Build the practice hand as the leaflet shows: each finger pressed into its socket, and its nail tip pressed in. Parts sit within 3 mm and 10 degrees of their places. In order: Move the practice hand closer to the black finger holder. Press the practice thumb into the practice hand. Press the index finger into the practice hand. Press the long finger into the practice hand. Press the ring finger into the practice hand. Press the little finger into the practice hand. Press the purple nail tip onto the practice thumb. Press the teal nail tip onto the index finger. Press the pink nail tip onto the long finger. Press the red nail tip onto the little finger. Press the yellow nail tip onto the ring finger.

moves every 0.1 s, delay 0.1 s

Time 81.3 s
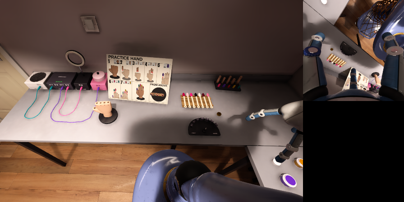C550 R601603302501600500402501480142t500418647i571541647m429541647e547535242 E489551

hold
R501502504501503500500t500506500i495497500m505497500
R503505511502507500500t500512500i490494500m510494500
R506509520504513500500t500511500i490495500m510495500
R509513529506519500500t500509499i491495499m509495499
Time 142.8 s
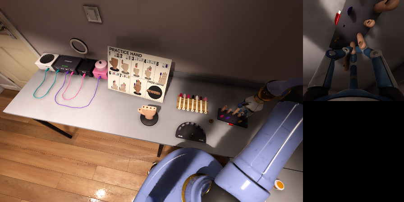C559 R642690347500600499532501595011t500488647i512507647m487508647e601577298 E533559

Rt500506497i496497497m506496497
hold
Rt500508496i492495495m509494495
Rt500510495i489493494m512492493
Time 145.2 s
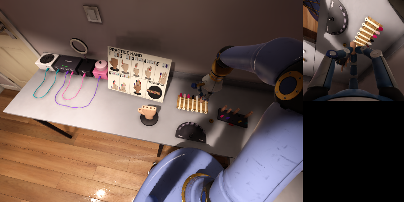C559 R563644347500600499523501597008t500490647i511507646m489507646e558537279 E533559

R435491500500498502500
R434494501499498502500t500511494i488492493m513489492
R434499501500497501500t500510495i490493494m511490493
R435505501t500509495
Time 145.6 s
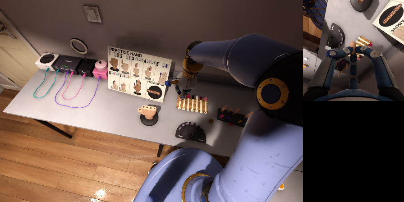C559 R534640347499600499520501598008t500490647i511507646m489507646e550536278 E533559

R435511500500498501500m511491493
R435516500500498501500t500511495
R437518500500498501500t500512494i488493493m513491492
R440518500500498501500t500513493i486492492m515490491
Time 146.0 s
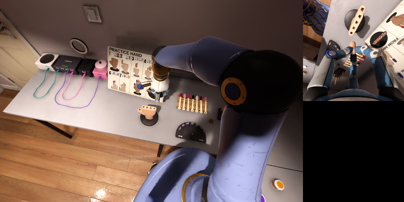C559 R505646346499600498517502599008t500490647i511506646m488507646e540540284 E533559

R450516501501498501500t500514492i486491491m516489490
R462512501501498501500
R475508501m515489490
R485505501
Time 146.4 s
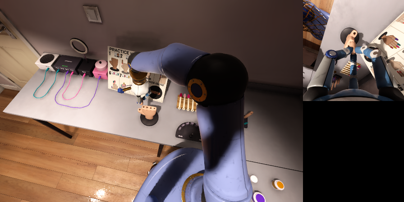C559 R485652346499600498514502599008t500490647i510507646m489507646e529547291 E533559

R492503501t500509496i491494495m510492494
hold
Rt500510495
hold
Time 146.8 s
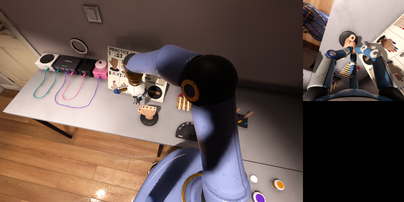C559 R481653346498600499514501599008t500490647i511506646m488506646e526549292 E533559

hold
hold
R501502499502498499500
R502506498504497498500
R502514499503498498500
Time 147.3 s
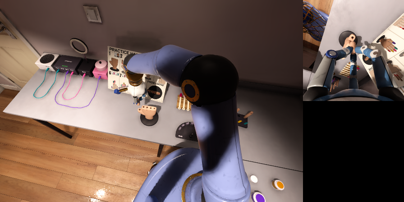C559 R482654346498600500513500599008t500490647i511507646m488506646e526548291 E533559

R501521500502499499500
R500523500
R500520499t500511494i490493494m511491493
R500514500t500510495i491493495m511492494
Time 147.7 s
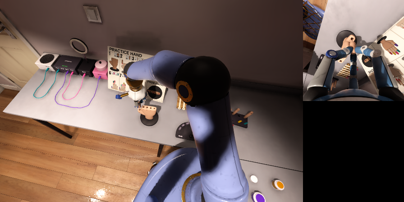C559 R482662346500600503511497599008t500490647i511507646m488506646e524551293 E533559

R501508500
R501504500
hold
hold
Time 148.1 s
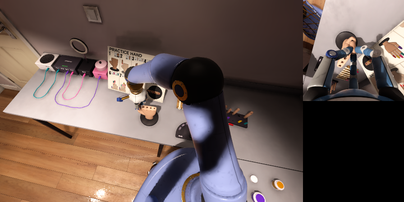C559 R482666346500600503511497599008t500490647i511506646m488507647e523553295 E533559

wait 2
R500500499500499500500
R499502499
R500503499
R501503499
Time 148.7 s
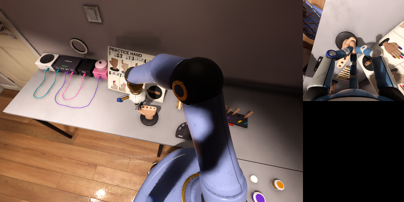C559 R482667346500600504510496599008t500490647i511506646m488507647e523553295 E533559

R501503500
R500503500
Ri490493494m511491493
R500502499t500512494i488492493m513490492
